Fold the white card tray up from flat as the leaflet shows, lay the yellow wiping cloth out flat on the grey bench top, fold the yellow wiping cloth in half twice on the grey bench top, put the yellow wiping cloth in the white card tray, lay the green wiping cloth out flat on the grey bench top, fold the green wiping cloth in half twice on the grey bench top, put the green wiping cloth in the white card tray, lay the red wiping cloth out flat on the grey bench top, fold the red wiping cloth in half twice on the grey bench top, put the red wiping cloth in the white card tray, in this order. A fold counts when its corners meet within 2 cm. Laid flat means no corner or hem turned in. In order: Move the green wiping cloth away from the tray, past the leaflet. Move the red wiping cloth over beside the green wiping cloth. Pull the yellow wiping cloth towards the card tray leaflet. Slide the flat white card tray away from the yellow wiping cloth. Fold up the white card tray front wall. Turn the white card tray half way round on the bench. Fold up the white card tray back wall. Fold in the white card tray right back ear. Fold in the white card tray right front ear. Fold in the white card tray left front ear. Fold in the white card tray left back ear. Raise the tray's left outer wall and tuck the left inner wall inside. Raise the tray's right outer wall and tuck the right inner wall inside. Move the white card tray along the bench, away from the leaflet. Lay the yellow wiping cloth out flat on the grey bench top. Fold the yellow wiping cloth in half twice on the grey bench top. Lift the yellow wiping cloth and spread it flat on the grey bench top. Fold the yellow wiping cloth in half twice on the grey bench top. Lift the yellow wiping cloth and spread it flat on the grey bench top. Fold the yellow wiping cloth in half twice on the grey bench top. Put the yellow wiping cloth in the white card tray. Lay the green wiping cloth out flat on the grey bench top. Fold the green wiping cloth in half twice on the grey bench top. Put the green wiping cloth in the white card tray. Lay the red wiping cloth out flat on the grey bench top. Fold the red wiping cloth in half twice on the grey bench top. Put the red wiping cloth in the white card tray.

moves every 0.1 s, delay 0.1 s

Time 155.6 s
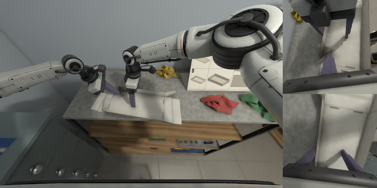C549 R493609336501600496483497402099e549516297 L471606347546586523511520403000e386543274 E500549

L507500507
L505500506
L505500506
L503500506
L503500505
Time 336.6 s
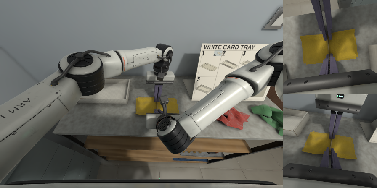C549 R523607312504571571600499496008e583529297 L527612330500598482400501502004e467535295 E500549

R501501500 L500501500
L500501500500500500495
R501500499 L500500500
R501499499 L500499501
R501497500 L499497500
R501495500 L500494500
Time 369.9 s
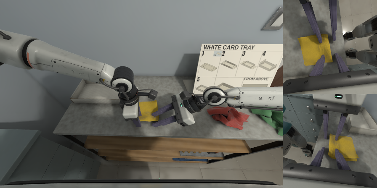C549 R518608302429571503504499600044e625531269 L502612305518598501498501400044e419515294 E500549

hold
R500502499
hold
R500502499499500499493 L499502499499500500493
hold
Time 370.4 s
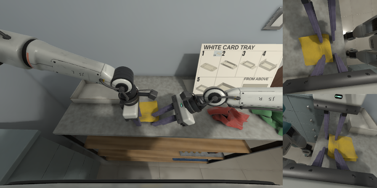C549 R518608302429571504504499600038e625531268 L502612305518598501498502400032e420515293 E500549

hold
hold
hold
hold
R500503499499500500493 L499503499499500500493
hold
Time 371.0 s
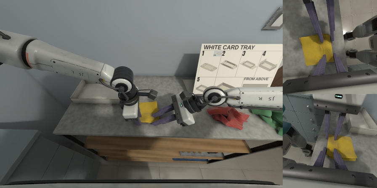C549 R518608302429571504504499600031e625531268 L502612305518598501498502400031e419515293 E500549

hold
hold
L499502499499500501504
L500503498499500501515
R501502499499499499492 L500503499499500500492
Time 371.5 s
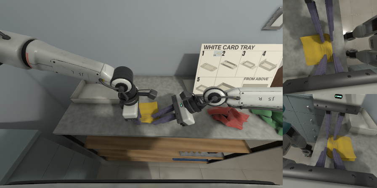C549 R518608302429570504504499600025e625532268 L502612305518598501498501400025e419515293 E500549

hold
L499502500500500500479
R500503499
hold
L499503500499500500497
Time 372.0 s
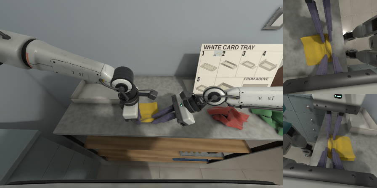C549 R518608302429571503504499600017e625531268 L502612305518598501498502400020e419515293 E500549

hold
hold
L499503500500500501491
R500502499499500500493 L499503500500500501491
hold
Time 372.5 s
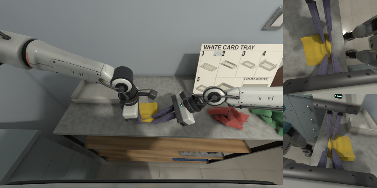C549 R518608302429571503504499600017e625532269 L502612305518598501498501400014e419515293 E500549

L499503500499500500500
hold
R500502499500500499496 L500503500499500500490
L500502500
R500501500 L499501500
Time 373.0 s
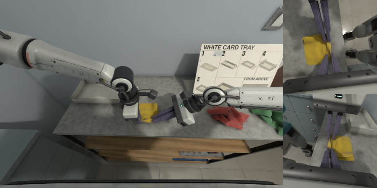C549 R518608302429571503504499600006e625531269 L502612305518598501498501400014e419515293 E500549

R500499500 L499500500500500500494e501496500
R500498501499500500495 L499501500
R500497502 L499500501
R500496501 L499499501
R500494501 L500496502
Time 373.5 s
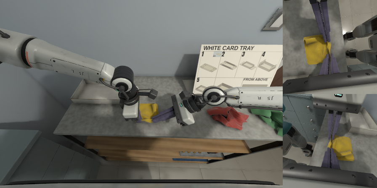C549 R518608302430571503504499600002e624532269 L502612305518598501498501400006e420515293 E500549

R500493501 L500494502
R500492502 L499493501500500500490
R500494502 L499495501
R500497501 L500497500
hold
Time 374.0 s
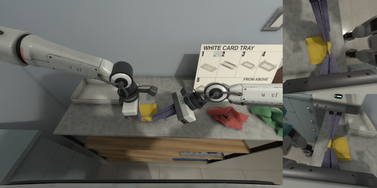C549 R518604303430571503504500600002e625530268 L502609306518598501498501400005e419514293 E500549

L500500500
hold
hold
hold
hold
R500506499 L500506500
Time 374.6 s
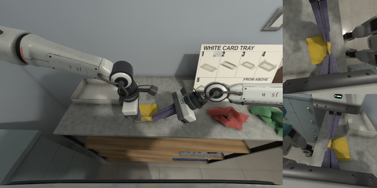C549 R518604303430571503504500600002e625530268 L502609306518598501498501400004e419513293 E500549

R500511499 L500511499
R500511499 L500511498
R501508498500500500514 L499509497500500501514
R501505496500500500510 L498508495499500501508
R500502495500500500522 L498506494499500501520
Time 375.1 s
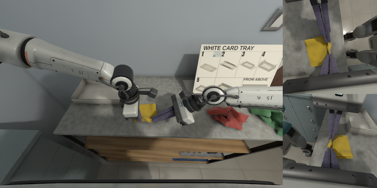C549 R518608303429571503504500600002e624532269 L502611306519598501498502400004e419515293 E500549

R500500492 L497504492
R500500490500500499534 L500501492500500500521
R500500492 L500500492
R500499495500500500520 L499500494500500500511
R500498498 L500499497
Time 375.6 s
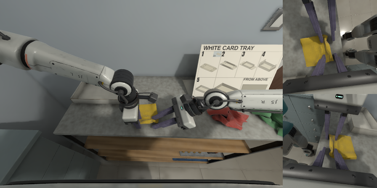C549 R518608299430571503504499600036e625531267 L502613302518598501498501400036e419515293 E500549

R500497499501500500511 L500497500501500500510
R500495500502500500500 L500494501502500500500
R501492501502500500510 L500492501502500500511
R501490502 L500491501
R500490501501500500500 L500491501501500500500
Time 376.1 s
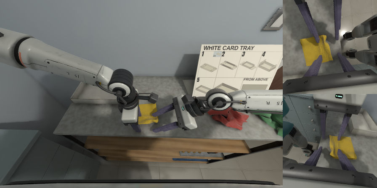C549 R518606298430571505504497600067e626530266 L502611301518598503498503400068e419513293 E500549

R499494500 L500494500
hold
R500500500
hold
R500501501 L500501500
R500506502 L500506502
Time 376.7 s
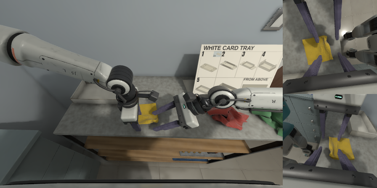C549 R518603298430571506504496600067e627529265 L502608301518598504498504400068e419512292 E500549

R499510503 L500510503
R499511503 L499512503
R499510503e496500506 L499511503e503502501
R499508502 L499508502
R499505502 L500504502
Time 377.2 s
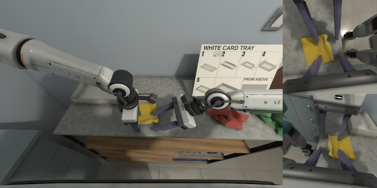C549 R518607300430571505504496600067e625530267 L501613302518598504498504400068e420514293 E500549

R500503501 L500503501
hold
hold
R501502500500500500494 L500503501500500500493
hold
hold
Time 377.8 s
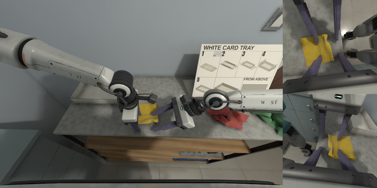C549 R518608300429570506504496600067e625531268 L502613303518598504498504400068e420514293 E500549

R501502500500500499504
hold
hold
hold
R500502501499500500493 L499503500500500500493
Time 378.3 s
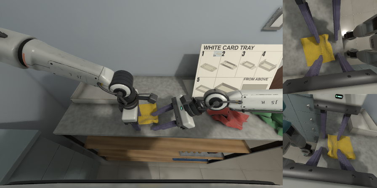C549 R518608300429571506504495600061e625530268 L502613303518598504498504400062e420514293 E500549

hold
hold
hold
hold
R500502500500500499494 L499503500500500500493
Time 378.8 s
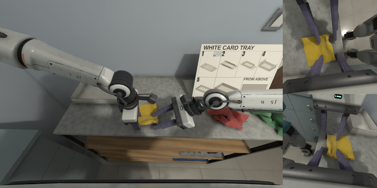C549 R518608300429570506504496600054e625531268 L502613303518598504498505400055e420513293 E500549

hold
hold
R500502499499500500500
hold
hold
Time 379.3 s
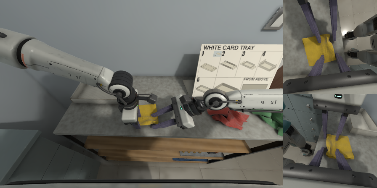C549 R518608301429571506504495600048e625530268 L502613303518598505498505400049e420513293 E500549

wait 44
R500502499499500500493 L499503499499500500490
L499503499499500500490
L499503499499500501490
hold
L500503499499500500500
L499503499499500500503
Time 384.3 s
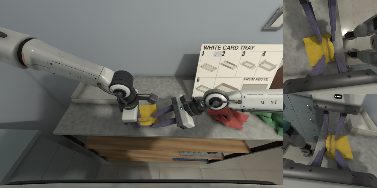C549 R518608301429570506504495600042e625531268 L502613303518598505498505400039e420513293 E500549

R500502499499500499493 L499503499499500500495
hold
hold
hold
hold
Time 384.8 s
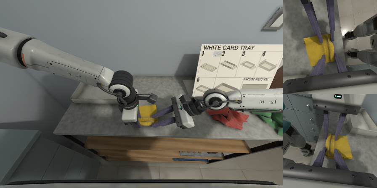C549 R518608301430571506504495600035e625530268 L502613303518598505498505400035e420513293 E500549

hold
R501503499499500500491 L500503498499500500492
R501503498
hold
L499503499
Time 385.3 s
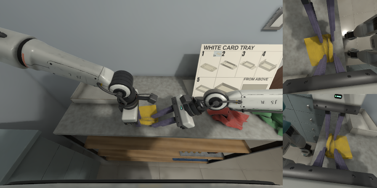C549 R518608300429570506504495600035e625531268 L502613303518598505498505400028e420513293 E500549

hold
hold
R501503498499500499494 L499503499499500500493
hold
R500502499 L500502499
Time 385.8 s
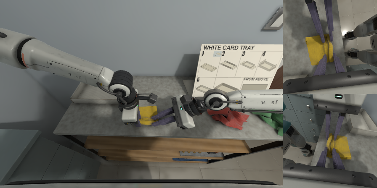C549 R518608300429570506504495600022e625530268 L502613303518598505498505400028e420513293 E500549

L500502499499500500504
hold
hold
R501502500500500500504
hold
hold
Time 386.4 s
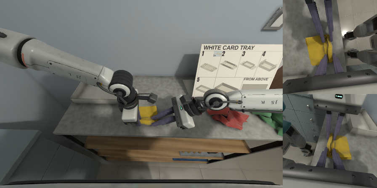C549 R518608300429570506504495600021e625530268 L502613303519598504498505400022e420513293 E500549

R500502499499500499490 L499502498500500501490
R500502499499500499490 L499502498500500501490
R500501499500500499490 L499501498499500500490
R500500499500500500490
R500499499 L499500499499500500493
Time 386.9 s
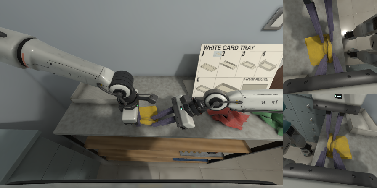C549 R518608300430571506504495600025e625530268 L502613303518598504497505400014e420513293 E500549

R501498500500500500493 L500500499500500500493
R501498500500500500492 L500500500500500500493
R500499500500500500492
L500500500500499500495
R500500500500500500495 L500500500500499500495
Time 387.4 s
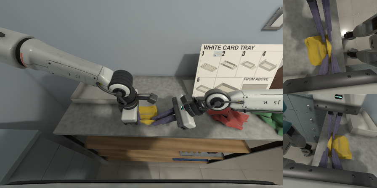C549 R518607300429571506504496600011e625530267 L502612302518598504497504400010e420513293 E500549

R500500500500500500495
R500501500500500500495
R500501500500500500495
hold
L500501500
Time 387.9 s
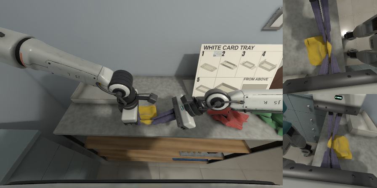C549 R518607300429570506504495600005e625530267 L502612302518598504498505400009e419513293 E500549

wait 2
R500495504 L500493503
R500487507500500499500 L500486507501501500500
R500483508501500499500 L499482509
R500482508 L499481509501500500500
R500481509502499500500 L499480511502500500500
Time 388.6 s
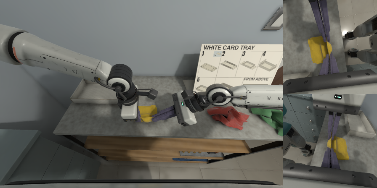C549 R518602302430571507504495600003e625528267 L501607304519598505497505400005e418511292 E500549

R499481511 L499481512502500500490
R498480513502500500500 L498481513502500501500
R498478514503500500500 L498480514502500501500
R498478514503500500500 L498479514502500500500
R497477515502500500500 L498477515503499500500
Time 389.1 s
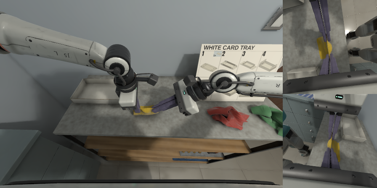C549 R517591308430571509504491600003e625525267 L501596311518598508497509400004e416507289 E500549

R496477516502500500500e495489504 L496477515503500500500
R496477517502500500500 L495477516502500500500e496490494
R495476517503500500500 L495475517502500500500
R495476517 L495476517502500500500
R497486511 L497485511
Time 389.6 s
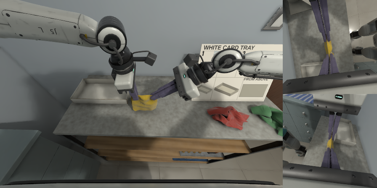C549 R515579317430570512503486599003e622519269 L499583320518598513498513401004e414502286 E500549

L499495504501500500500
hold
R501500500
hold
hold
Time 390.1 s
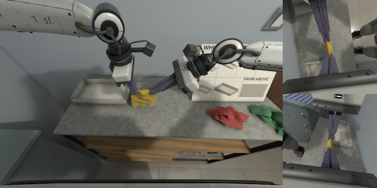C549 R514575319430570512504486599003e621518270 L498579322518597514497515401004e414501286 E500549

hold
hold
hold
hold
hold
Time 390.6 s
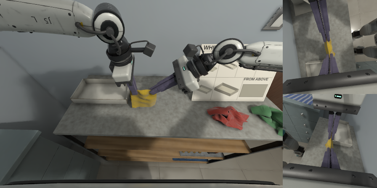C549 R514575319430570513504486599003e621518270 L498579322518597514497515401004e414501286 E500549

hold
hold
hold
hold
hold
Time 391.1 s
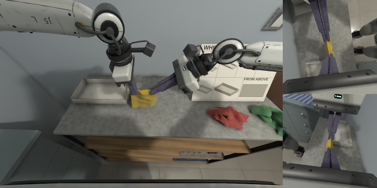C549 R514575319430570513504486599003e621518270 L498579322518597514497515401004e414501286 E500549

hold
hold
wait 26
R500500484496500500500 L500500485496500500500
R501500468492500500500 L501500469491500500500
R502499463490500500500 L502500463490500500500
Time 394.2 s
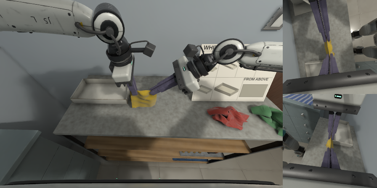C549 R514575317430570511504488599003e622518269 L498579320518598512497512401004e413501285 E500549

R502500465490500500500 L503499464489500501500
R502501466489500500500 L503500466489500501500
R503500466489500500500 L504500466489500500500e502500501
R503500467489500500500 L504500466489500500500
R503501467490500501500e506501490 L503501467489500500500
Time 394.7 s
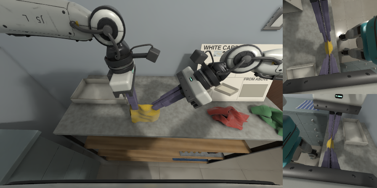C549 R515575300430571499504506600003e626519264 L499580303518598495498495400004e413502286 E500549

R504505466491499501500 L503506467491500500500
R504509466492499500500 L503509467492500500500
R505514471493500500500 L504513471493500500500
R504517479493500500500 L503517478493500500500
R502518489 L502519488
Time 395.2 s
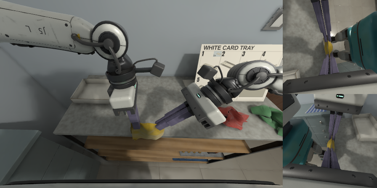C549 R518579281429569487504523597003e630522258 L501584283518596477498477403004e414504288 E500549

R500518497 L500519498
R500517501 L500517502e503505503
R501515504 L500514503
R501511507 L501510506500500500500
R501508510499500500500 L500508509499500500500
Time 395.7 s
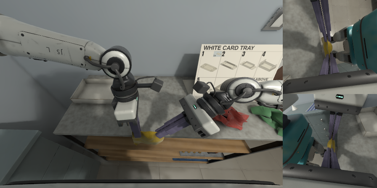C549 R518588279429569484504527596003e630526259 L502594280518595474498474404004e416509290 E500549

R500505514 L500506514
R500504518 L501504518499500500500
R500505521499500500500 L501503521
R501505523e492499512 L501504522
R501506523499500500500 L501505523499500500500
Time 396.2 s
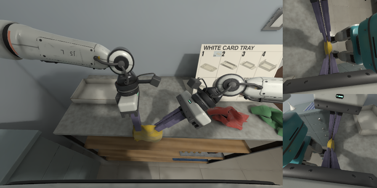C549 R519592287429568483504528596003e627528264 L502597288518594472497472404004e417513292 E500549

R501507524 L501506525
R501508526499500500500 L501508527499500500500
R501508528498500500500 L501509527499500500500
R501509528 L501510527499500500500
R500509526499501500500 L500510527499500501500e512507504
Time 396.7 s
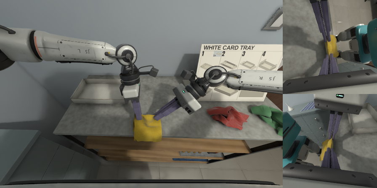C549 R519596301429568480503531595003e622529271 L503601302518593469497469405004e421518294 E500549

R500509525 L500509526
R500508524 L499508524500499500500
R500508523500500500500 L499509523
R500509521e487503512 L500509523500500500500
R500509522 L501509522
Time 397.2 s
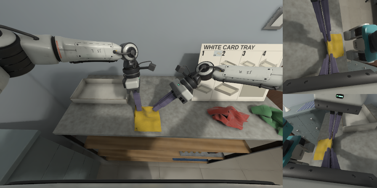C549 R519599313429567480504532595003e616533278 L502605315518593468498468405004e427523297 E500549

R500509521499500499500 L500508521500500500500
R500509520 L500509520
R500508518 L499508518500500500500
R501505511 L499506511
R501502504
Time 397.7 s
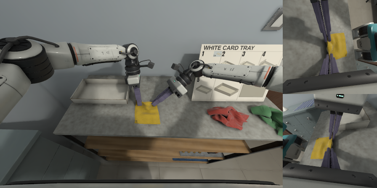C549 R519605325430568478503534594003e608537284 L502610327518593467498466406004e434529298 E500549

hold
hold
R501500504502500500513 L500500504502500500515
R501499508505500500528 L500499508505500500526
R501498509506501500500 L500498509506500500500
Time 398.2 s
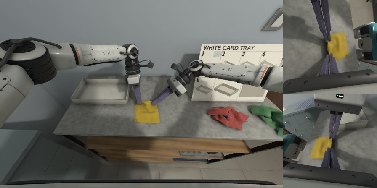C549 R519606327429568479503532595003e608537285 L503611328518593468498468405004e435529298 E500549

R500497507507500500540 L501497507506500500532
R500496505507500500533 L501496506506500500500
R500495504506500500500 L500495504506500500500
R500494503506500500500 L500494503507500500500
R500492502507500500500 L500492501507500500500
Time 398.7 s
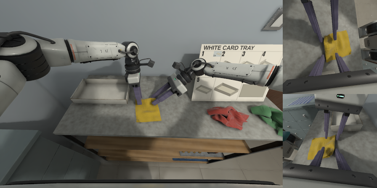C549 R519604330429570488504521598046e610536283 L503609332518596479498479402046e432526298 E500549

R500489501507500500500 L501490501507500500500
R500487500507500500500 L501487501507500499500
R500486500507500500500 L500485500507500499500
R500486500506500500500 L499485499506500500500
R500490500 L499490499
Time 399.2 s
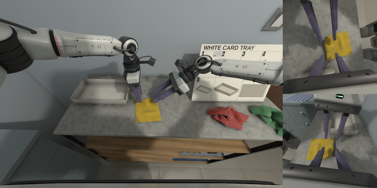C549 R519598330429571497504508600046e614532280 L503602333518598492498493400046e427519296 E500549

R500496500501500500500 L500497499501500500500
hold
hold
L499501488500500502489
L499503475501500503477e498488496
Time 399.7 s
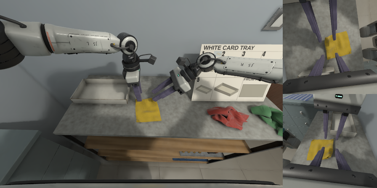C549 R519595330430571500504504600046e615530279 L503600333518598496498496400046e426516295 E500549

Re499498501 L499504471502500504500
L498505474502500504475
L499507477502500504500
L499509479501500504489
L500509483501500504500
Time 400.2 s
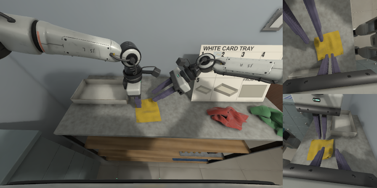C549 R519596330430571499504505600046e615530279 L502603320511599499498499400011e426511294 E500549

L500510486501500504500
L500512489
L500515491
L501515493
L501512494
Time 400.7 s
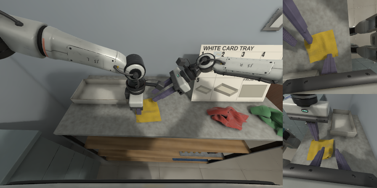C549 R519596330430571499504505600046e615530279 L502610312506600500498501400000e429511294 E500549

L500507493
L499503492
L498501492
L497500492
L496500492
